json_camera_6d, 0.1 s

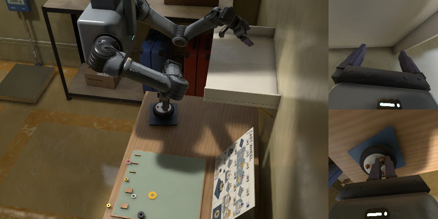R 11 -10 2004, 1 72 69, -30 66 -69, 16. L 441 -383 1842, 66 32 68, -5 -88 47, 94. Base. Camera 1459, -2 -73 -69
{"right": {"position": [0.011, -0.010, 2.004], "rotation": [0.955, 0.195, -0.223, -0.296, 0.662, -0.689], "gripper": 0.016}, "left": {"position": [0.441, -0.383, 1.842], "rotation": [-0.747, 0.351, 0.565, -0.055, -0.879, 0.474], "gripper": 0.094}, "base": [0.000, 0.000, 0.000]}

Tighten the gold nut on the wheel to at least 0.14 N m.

{"right": {"position": [0.011, -0.010, 2.004], "rotation": [0.732, 0.463, -0.500, -0.681, 0.513, -0.523], "gripper": 0.000}, "left": {"position": [0.441, -0.383, 1.842], "rotation": [-0.747, 0.351, 0.565, -0.055, -0.879, 0.474], "gripper": 0.094}, "base": [0.000, 0.000, 0.000]}
